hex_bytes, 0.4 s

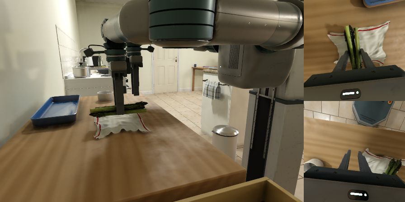R -80 163 825, 0 100 1, 30 1 -96, 30. L -118 179 609, 0 100 0, -30 0 95, 48. Base. Camera 235, 0 24 97, 100 2 0

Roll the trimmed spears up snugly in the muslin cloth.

800800800800800800C4580492C88A800800800A3A800800800
